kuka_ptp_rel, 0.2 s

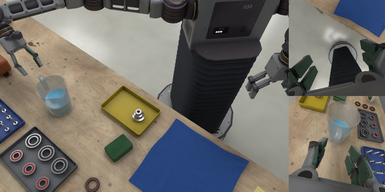R joints 80 111 -80 46 134 -101 -98, 216 -876 147, 53 43 -73, 63 -78 0, 58. L joints 101 18 -74 89 -79 109 -105, 507 -26 256, 0 0 -100, 0 -100 0, 112. Torso joints 304. Camera 931 -481 879, -58 6 -81, 10 99 0

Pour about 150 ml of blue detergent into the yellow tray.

R: PTP_REL {A1 1.20, A2 0.23, A3 -1.99, A4 0.41, A5 1.62, A6 0.43, A7 -0.25}
R: GRIP(60.8)
